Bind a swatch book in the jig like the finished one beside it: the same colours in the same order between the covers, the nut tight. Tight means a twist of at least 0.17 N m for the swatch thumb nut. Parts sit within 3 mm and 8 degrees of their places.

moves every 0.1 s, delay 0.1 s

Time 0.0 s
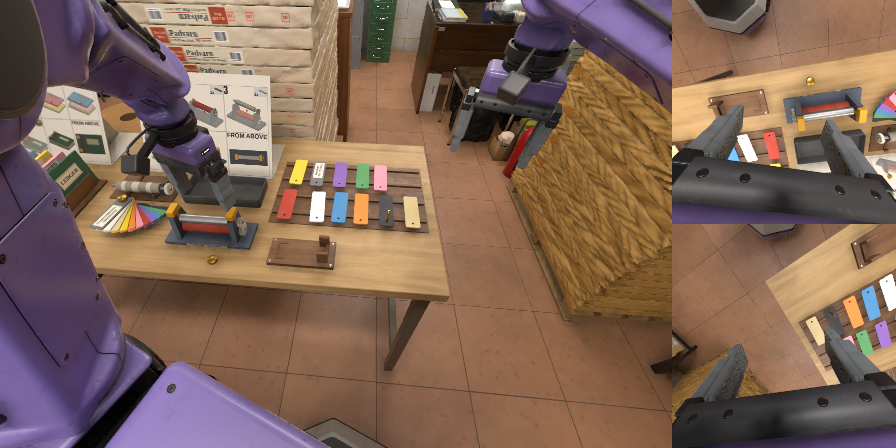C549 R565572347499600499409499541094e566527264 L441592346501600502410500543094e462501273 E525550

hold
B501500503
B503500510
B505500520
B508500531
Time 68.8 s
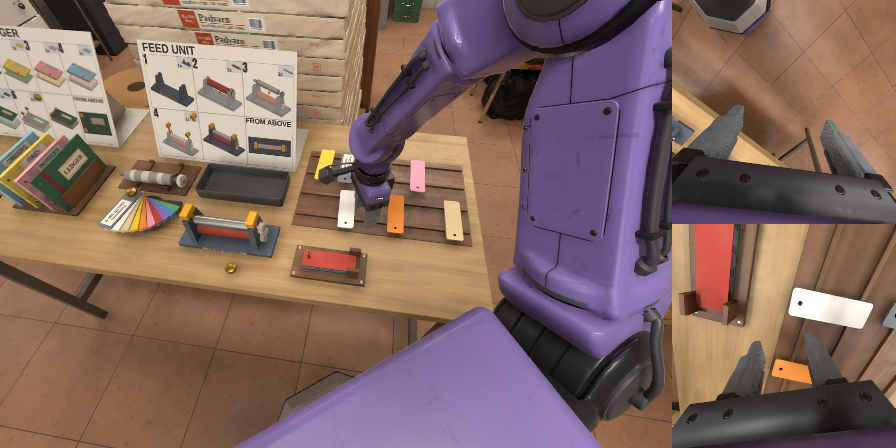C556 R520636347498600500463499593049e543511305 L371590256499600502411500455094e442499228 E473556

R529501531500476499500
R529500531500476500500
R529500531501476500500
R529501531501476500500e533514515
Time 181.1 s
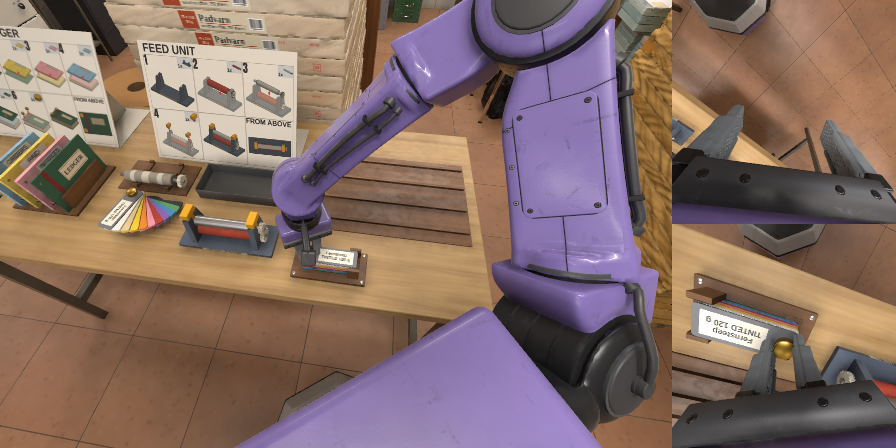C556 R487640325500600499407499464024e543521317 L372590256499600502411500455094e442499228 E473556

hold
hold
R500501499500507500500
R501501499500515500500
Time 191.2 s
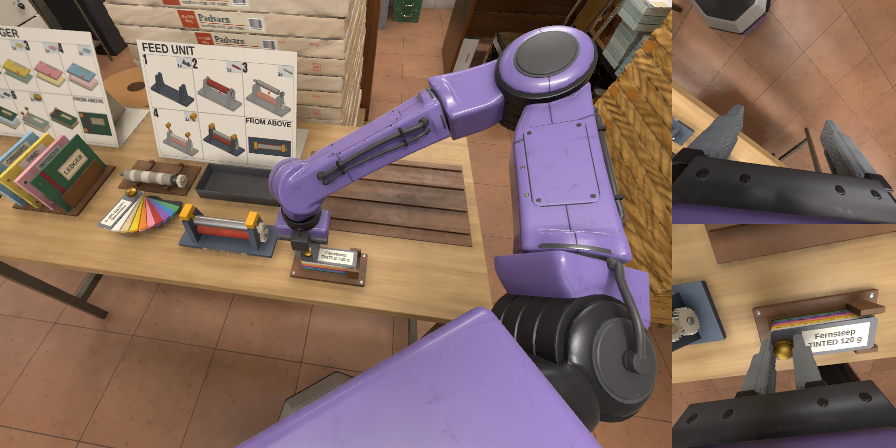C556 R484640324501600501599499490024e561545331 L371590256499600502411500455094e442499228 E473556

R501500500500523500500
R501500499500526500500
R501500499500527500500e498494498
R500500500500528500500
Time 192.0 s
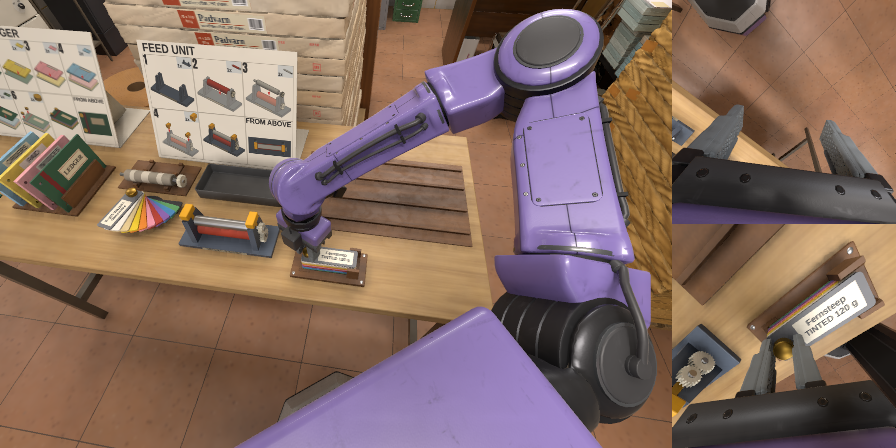C556 R485640325501600501580499439024e558541330 L371590256499600502411500455094e442499228 E473556

R500500500500528500500
R500500500500526500500
R501500500500518500500
R501499500500510500500
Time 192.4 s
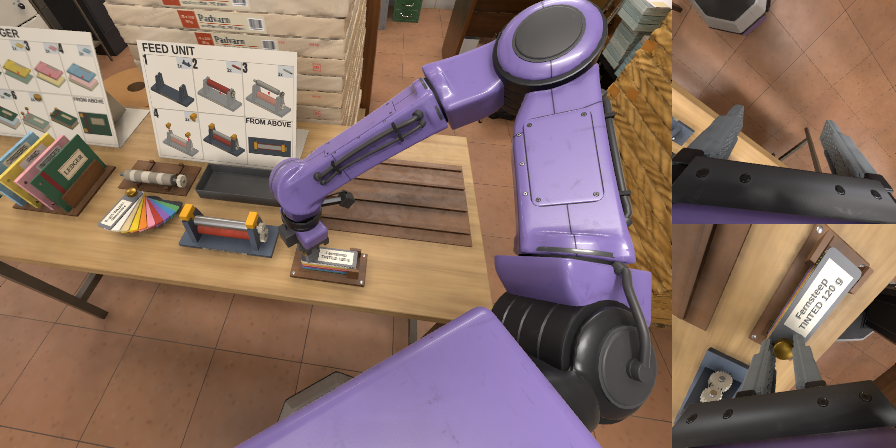C556 R485640325501600500556499417024e556538328 L371590256499600502411500455094e442499228 E473556

hold
hold
hold
R500500499500508500500
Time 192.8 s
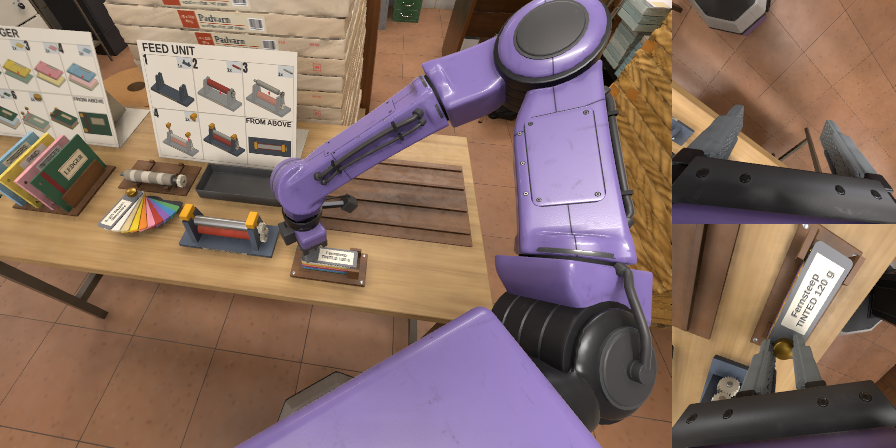C556 R485640326501600500548499412024e556537328 L372590256499600502411500455094e442499228 E473556

R501500499500517500500e496496498
R500500500500524500500
R501500500500526500500
R501500500500527500500
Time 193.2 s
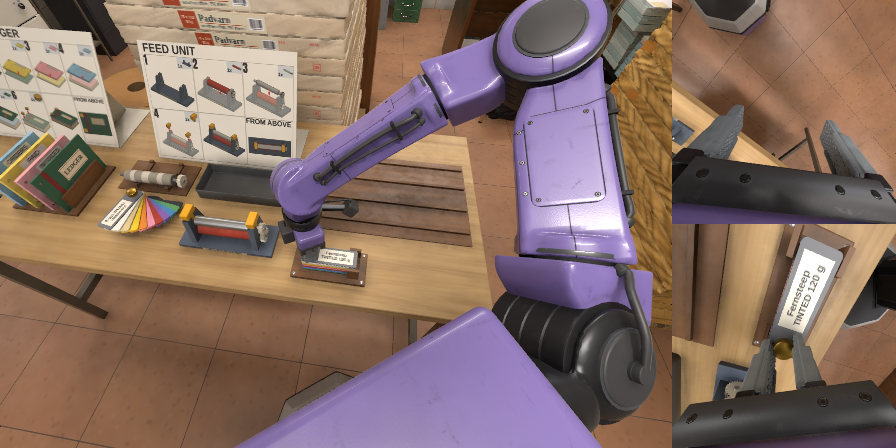C556 R485640326501600500535499406024e555536327 L371590256499600502411500455094e442499228 E473556

R501499500500527500500e494492495
R501499500500527499500
R500500500500527499500
R500500500500527499500
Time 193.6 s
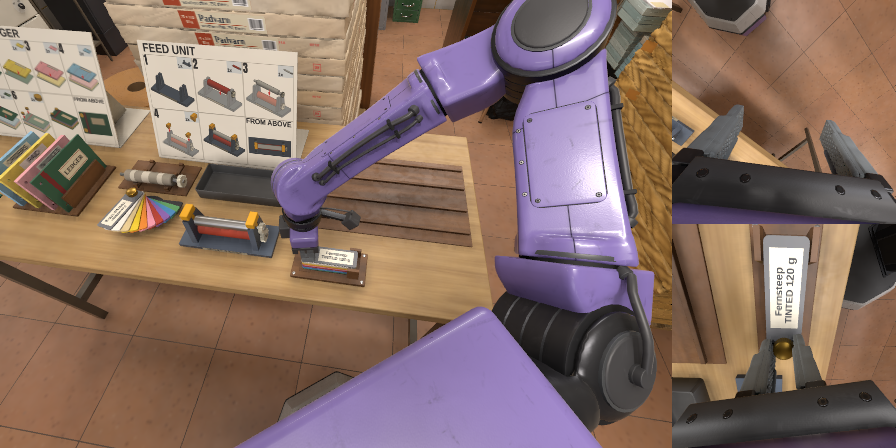C556 R486640326501600499504499400024e553532326 L372590256499600502411500455094e442499228 E473556

R500500500500525500500e494492495
R501499500500518500500
hold
hold
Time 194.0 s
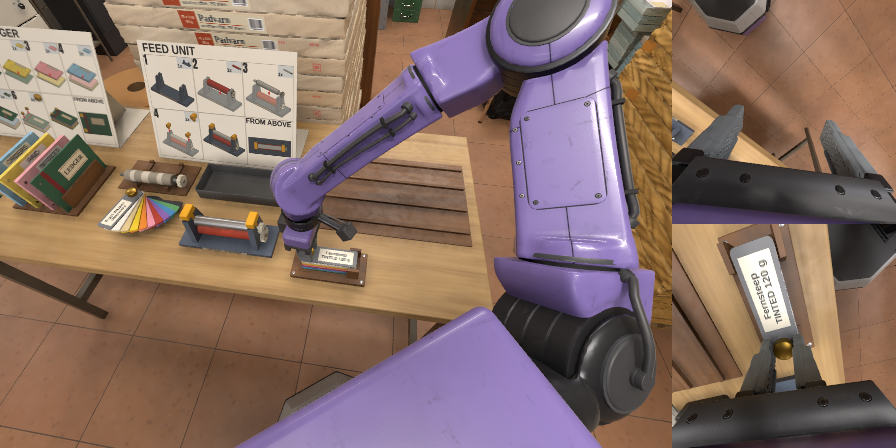C556 R486640326501600499474499404024e551529324 L372590256499600502411500455094e442499228 E473556

hold
R500500499
hold
R500500499500505500500
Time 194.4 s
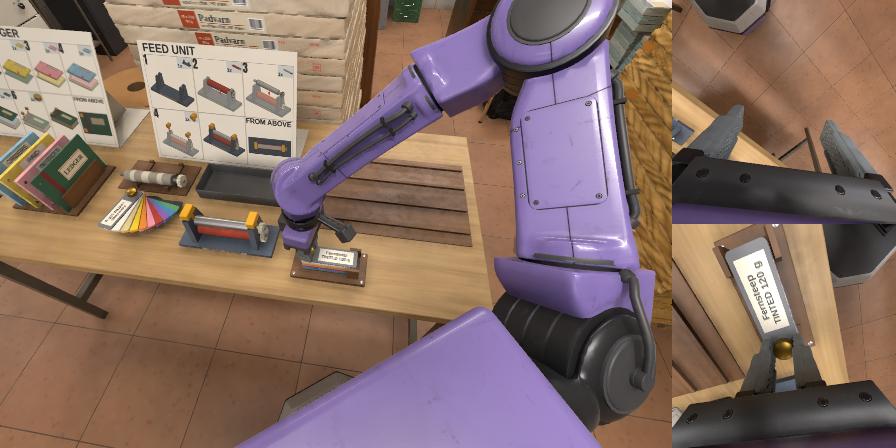C556 R486640326501600499472499404024e551529324 L371590256499600502411500455094e442499228 E473556

R501500500500513500500
R501500500500520500500
R501500500500525500500e493492494
R501500499500526500500
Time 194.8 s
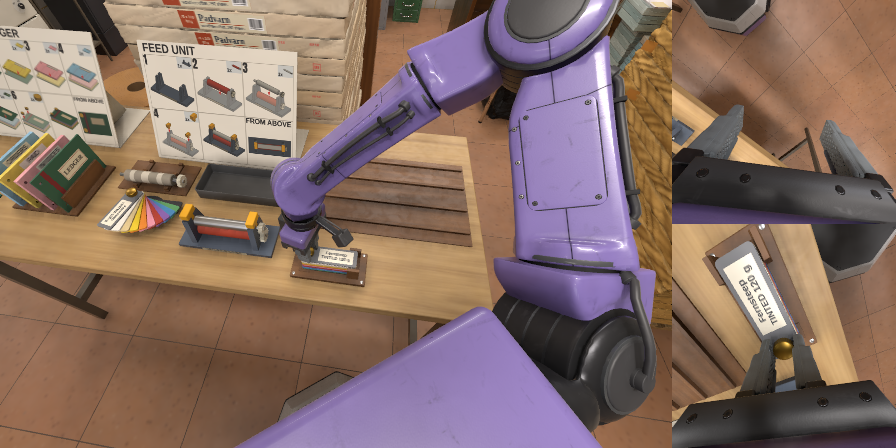C556 R486640326501600499458499409024e549528323 L372590256499600502411500455094e442499228 E473556

R501500499500527500500
R501499499500527500500
R501499499500527500500e491492492
R501499499500527500500
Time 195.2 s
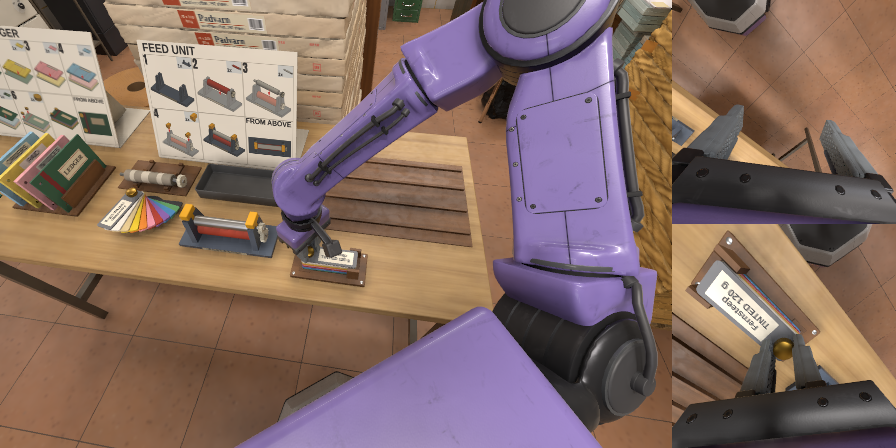C556 R487640325500600499432499427024e546525320 L372590256499600502411500455094e442499228 E473556

R501499500500527500500
R501500500500522499500
hold
hold
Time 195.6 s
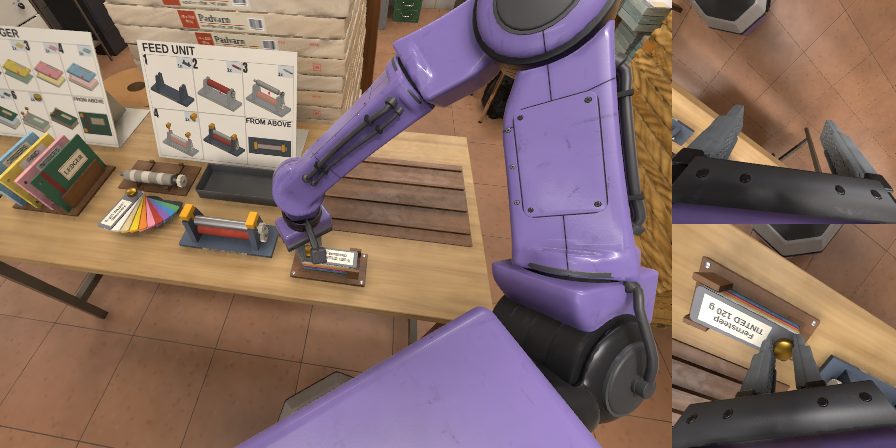C556 R487640325500600499413499450024e543522317 L372590256499600502411500455094e442499228 E473556

R501499500500502500500
hold
R501499499500500500500
R500500499500501500500
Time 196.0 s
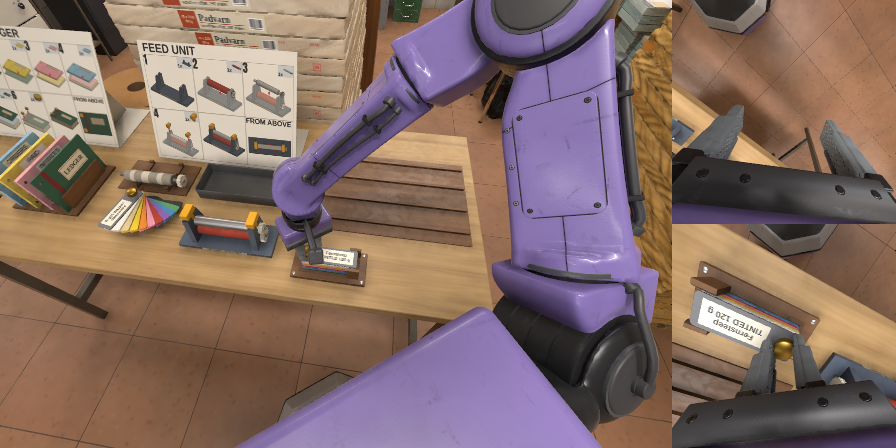C556 R487640325500600499412499452024e543522317 L372590256499600502411500455094e442499228 E473556

R500500499500506499500
R500500500500513499500e496498497
R501500500500518500500
R501499500500520500500
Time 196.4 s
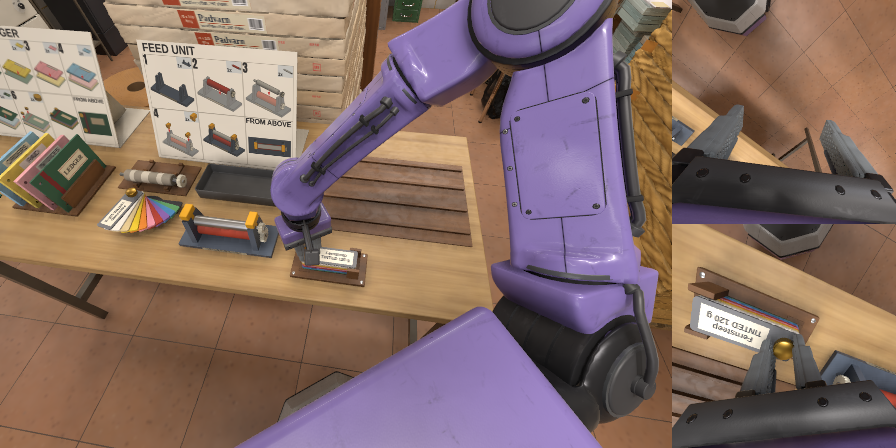C556 R487640325500600499407499462024e542521316 L372590256499600502411500455094e442499228 E473556

R501499500500521500500
R500500499500521500500
R500500499500521500500
R500500499500521500500
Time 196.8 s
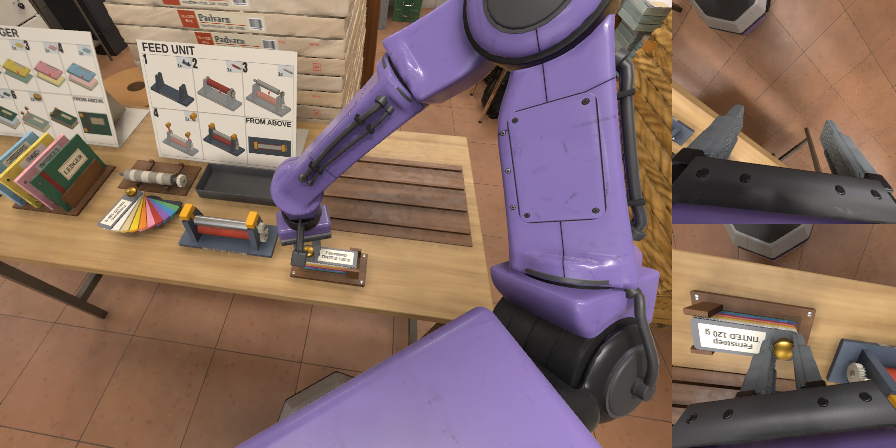C556 R487640325499600499401499483024e540519314 L371590256499600502411500455094e442499228 E473556

R500499499500521500500e493495494
R500499499500519500500
R500499499500514500500
hold
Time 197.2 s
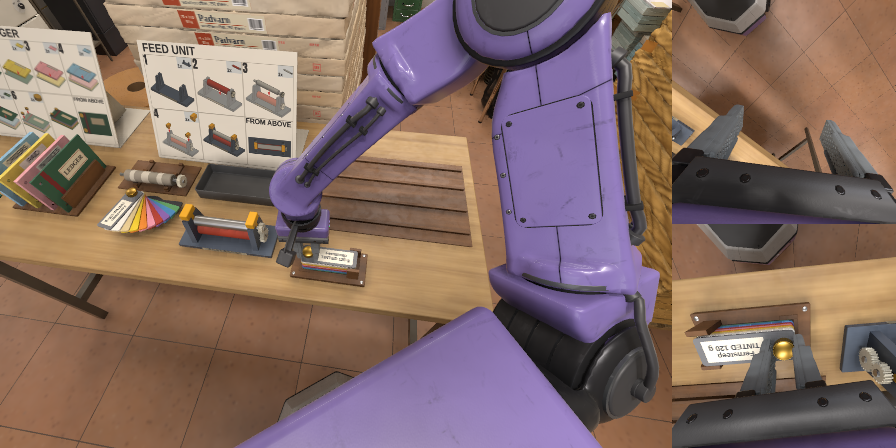C556 R487640324499600499400499506024e537518311 L371590256499600502411500455094e442499228 E473556

hold
hold
hold
R501499500500507500500
R500499500500513500500
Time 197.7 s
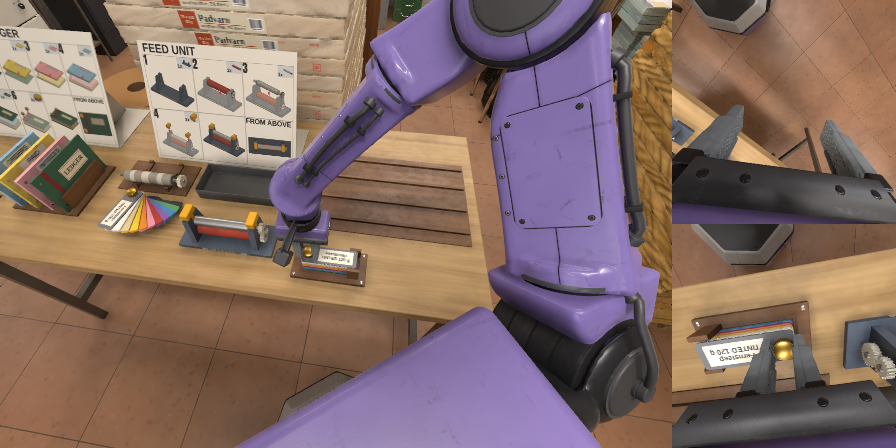C556 R487640324499600499401499511024e536517311 L371590256499600502411500455094e442499228 E473556

R500500500500519500500
R500500500500520499500
R500500499500521500500
R500500499500521500500
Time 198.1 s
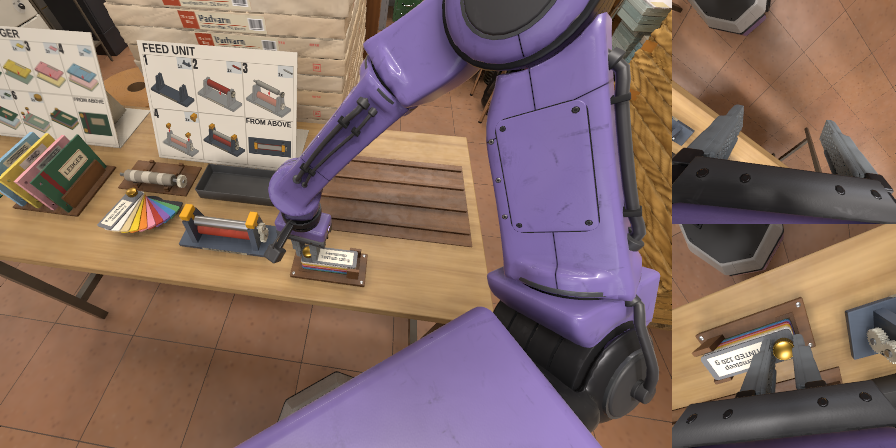C556 R487640324499600499406499534024e533516308 L371590256499600502411500455094e442499228 E473556

R500500499500521500500e494498494
R500500500500519499500
R500500500500514499500
hold
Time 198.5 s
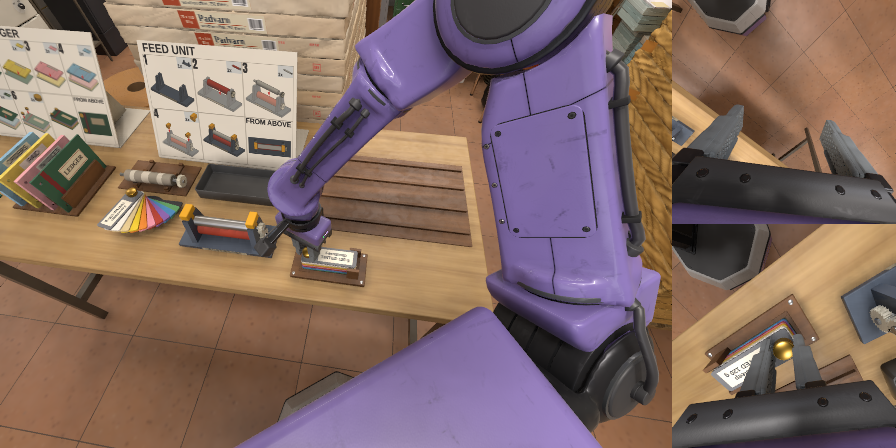C556 R487640323499600499416499554024e531515306 L371590256499600502411500455094e442499228 E473556

hold
hold
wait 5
R500501500500508500500
R501501500500515500500
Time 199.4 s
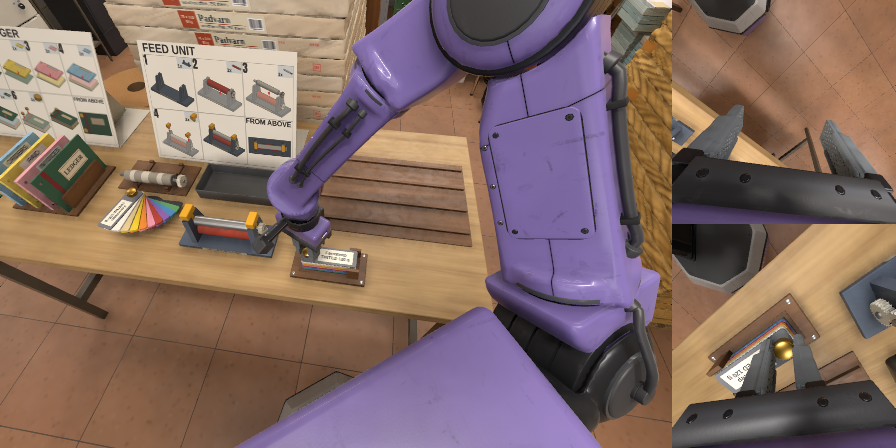C556 R487640323499600500417499556024e531515306 L371590256499600502411500455094e442499228 E473556

R500501500500521500500
R500500499500523500500
R500500499500523500500
R500500499500523500500
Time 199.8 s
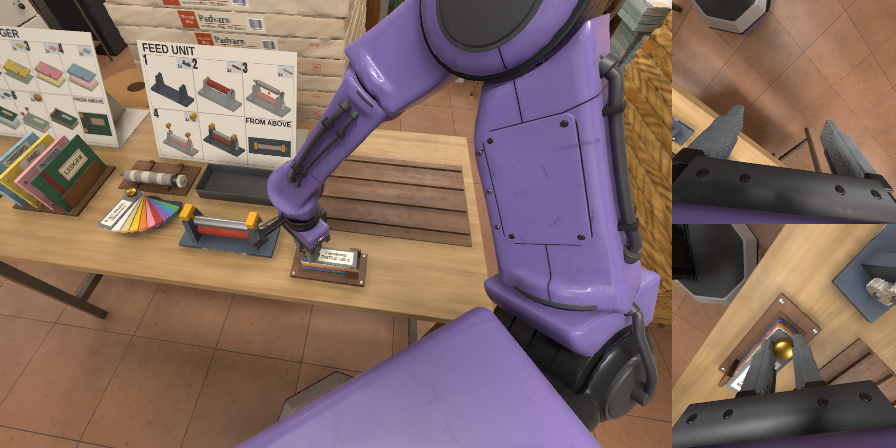C556 R487640323499600500433499574024e528514304 L371590256499600502411500455094e442499228 E473556

R500500499500523500500
R500500499500523500500
R500500499500523500500e495500495
R500500500500522500500
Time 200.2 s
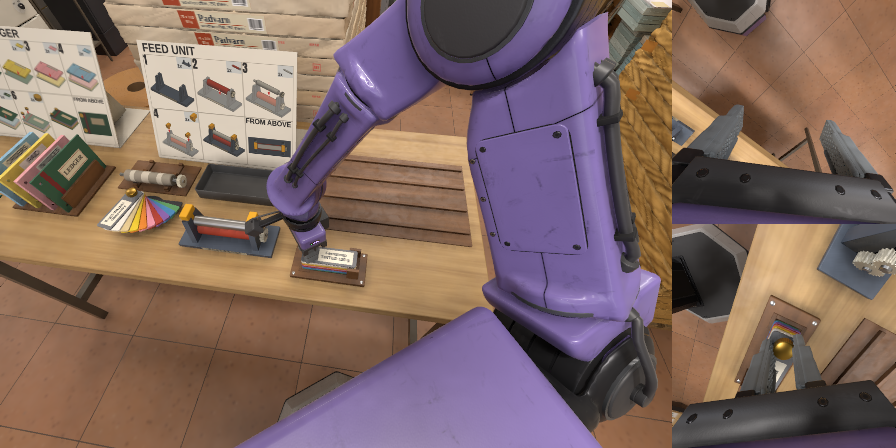C556 R487640323498600500455499589024e526513300 L371590256499600502411500455094e442499228 E473556

R500500500499515500500
R500500500499508500500
hold
hold
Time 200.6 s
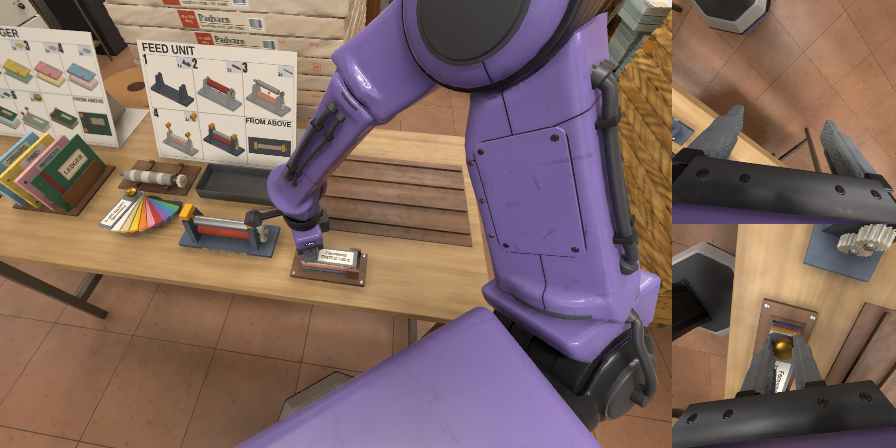C556 R486640323498600500471500596024e525513300 L371590256499600502411500455094e442499228 E473556

hold
R500500499500508500500
R500500499500515500500
R500500499500521500500
R500500500500523499500
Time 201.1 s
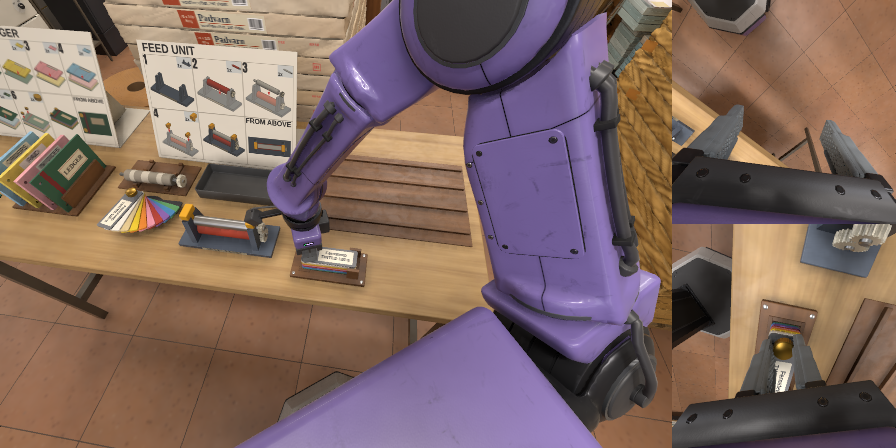C556 R486640323498600500478499597024e524513299 L371590256499600502411500455094e442499227 E473556

R500500500500523499500
R500500500500523500500
R500500500500523500500
R500500500500523500500
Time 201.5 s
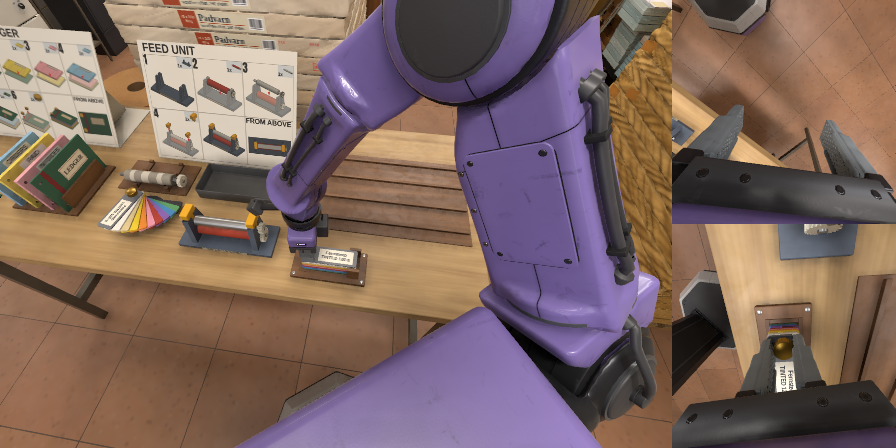C556 R486640323499600500504500600024e521513296 L372590256499600502411500455094e442499228 E473556

R501500500500523500500
R501500500500522500500
R501500499500516500500
hold
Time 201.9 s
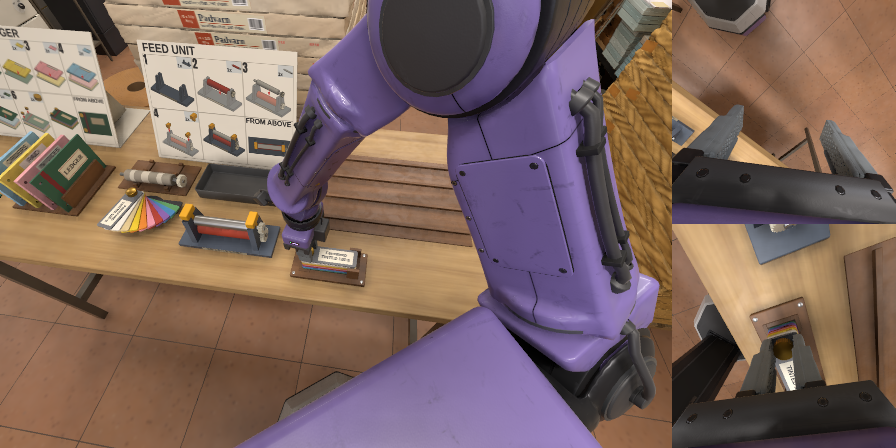C556 R486640323499600501533500594024e519513293 L372590256499600502411500455094e442499228 E473556

hold
hold
hold
R500500500500500500490
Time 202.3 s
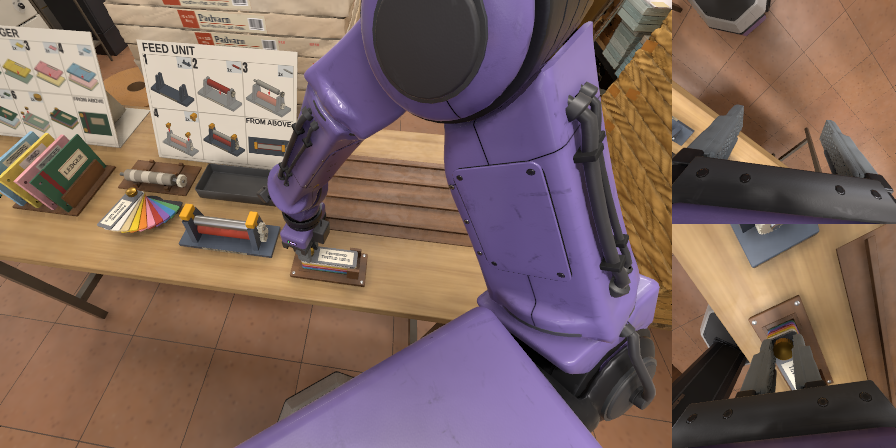C556 R485640323499600501537500593024e518513292 L372590256499600502411500455094e442499228 E473556

hold
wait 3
R501500499500501500500
R500500499500503500500
R500500499500506500500
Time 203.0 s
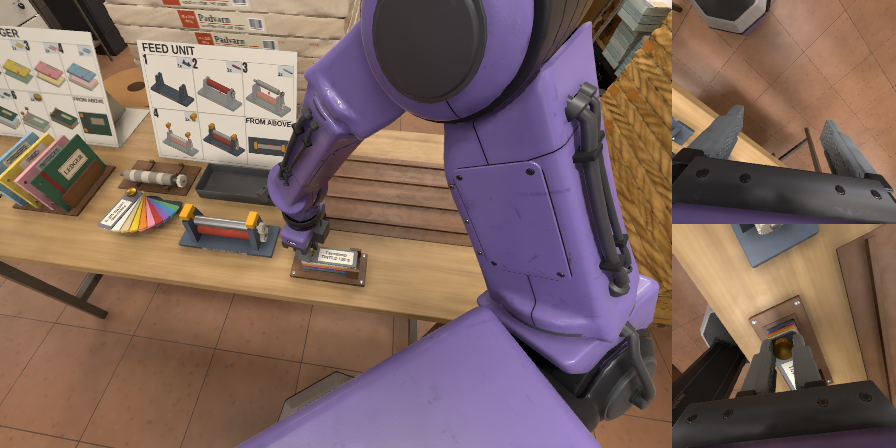C556 R485640323499600501537500593023e518513292 L371590256499600502411500455094e442499228 E473556

R500500499500508500500
R500500499500509500500
R500500499500509500500
R500500499500509500500
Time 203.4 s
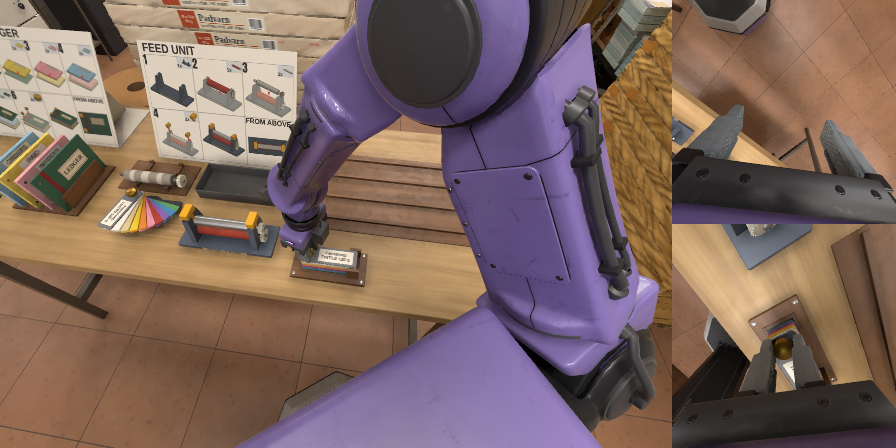C556 R485640323499600501544499590023e517513291 L371590256499600502411500455094e442499228 E473556

R500500500499507500500
hold
hold
R500500499
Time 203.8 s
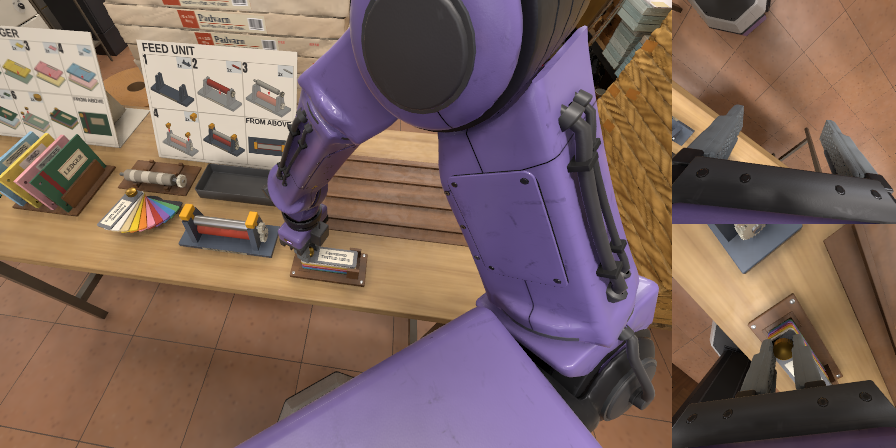C556 R485640323499600501551500586023e517513291 L371590256499600502411500455094e442499228 E473556

hold
hold
R500500499500500500517
hold
hold
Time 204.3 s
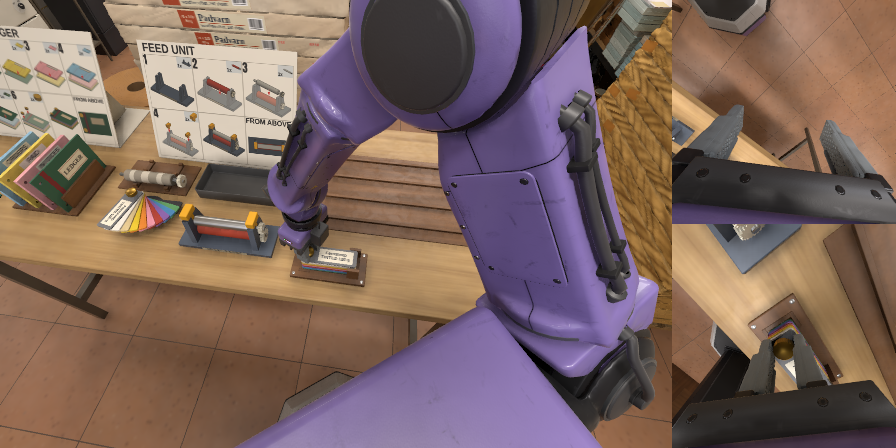C556 R485640323499600501551500586039e517513291 L371590256499600502411500455094e442499228 E473556

hold
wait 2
R500500500500493500500e504499505
R500499500500483500500
R500499500500466500500
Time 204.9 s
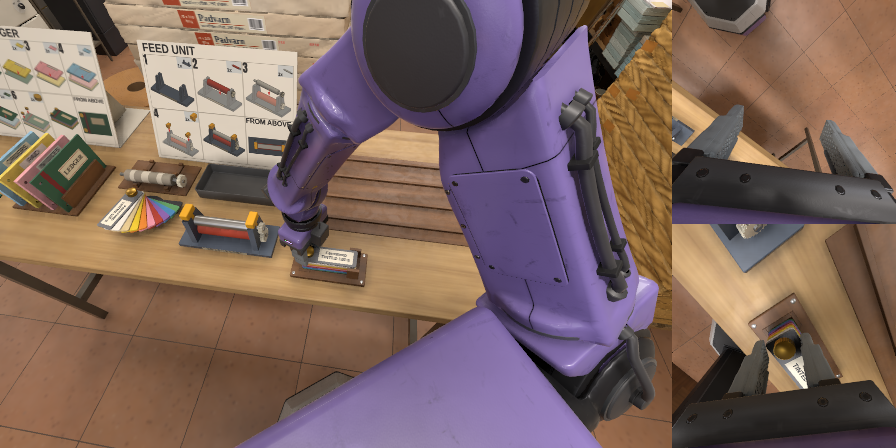C556 R485640323499600501548500588040e517513291 L371590256499600502411500455094e442499228 E473556

R501499500500452500500
R501500500500442500500e518501519
R501500500500439500500
R500500500500438500500
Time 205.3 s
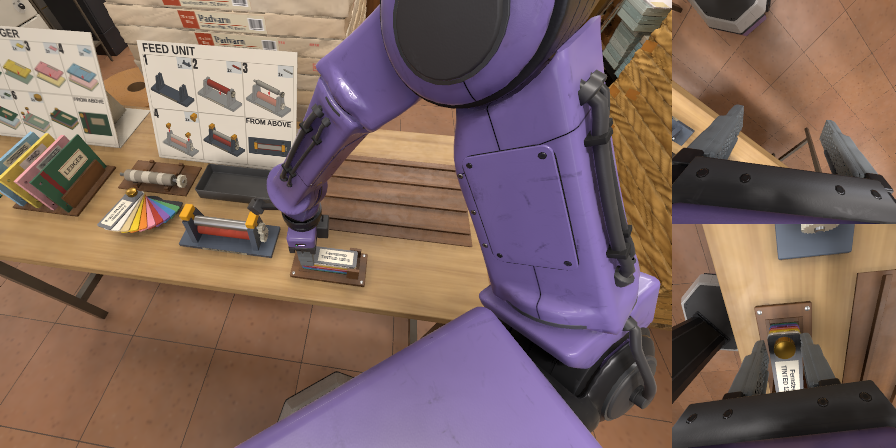C556 R486640323499600500495500600040e521513296 L372590256499600502411500455094e442499228 E473556

R500500501500438500500e521505522
R500500501500438500500
R500500501500438500500
R500500500500438500500e522509523
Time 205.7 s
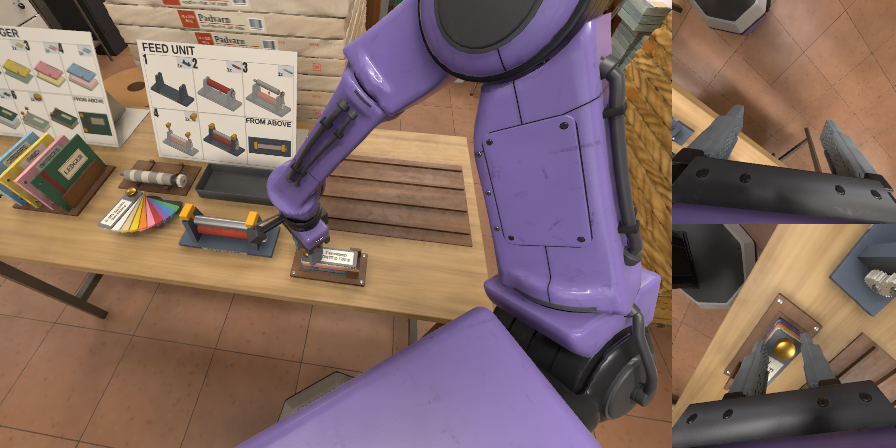C556 R487640323499600499429500571040e528514303 L372590256499600502411500455094e442499228 E473556

R500500500500441500500
R500500500500458500500
R500500500500478500500
hold
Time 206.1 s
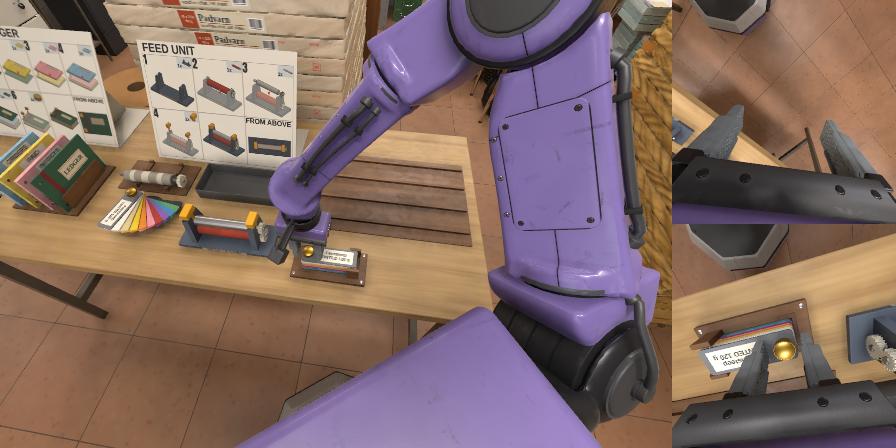C556 R487640324499600499401500517040e535517310 L371590256499600502411500455094e442499227 E473556

hold
hold
hold
R500500501500500500460
hold
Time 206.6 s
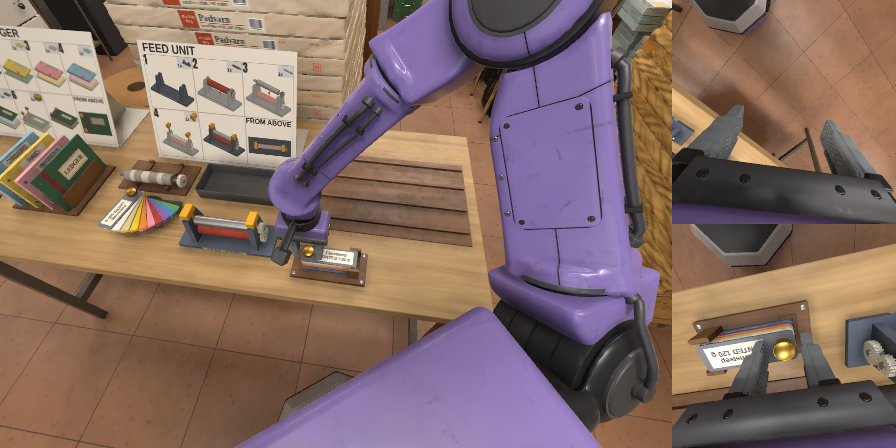C556 R487640324500600499401500514040e536517310 L371590256499600502411500455094e442499228 E473556

hold
hold
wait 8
R500500501500508500500
R500500501500515500500
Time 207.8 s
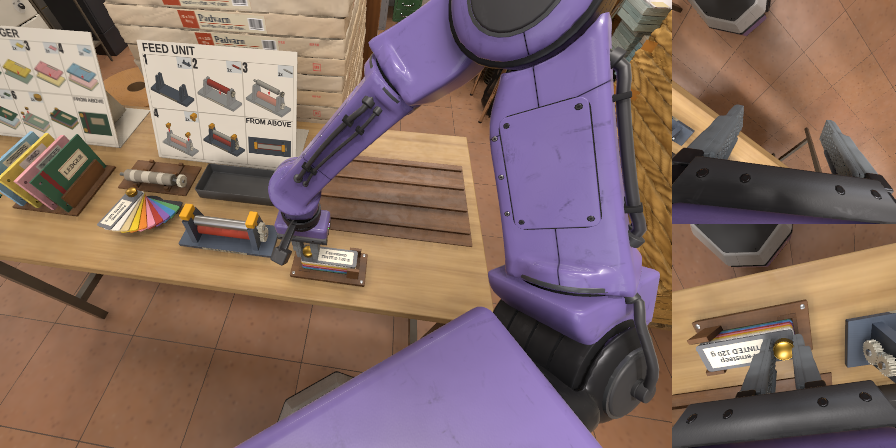C556 R487640324499600499401500514024e536517311 L371590256499600502411500455094e442499228 E473556

R500501500500521500500
R500500500500521500500
R500501500500521500500e494497494
R500501500500521500500
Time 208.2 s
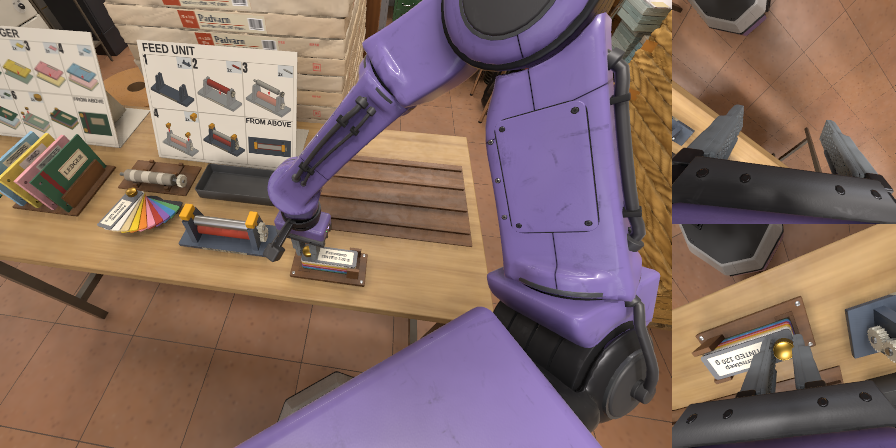C556 R487640324499600499405500532024e533516309 L371590256499600502411500455094e442499228 E473556

R500500500500521500500
R500500500500520500500
R500500500500514500500
R500500500500508500500
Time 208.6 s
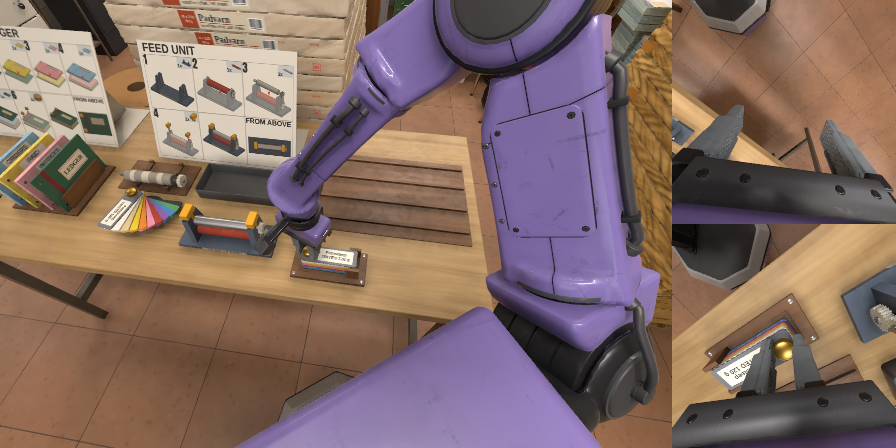C556 R487640324499600499415500553024e531515306 L371590256499600502411500455094e442499228 E473556

hold
hold
hold
R500501500500504500500
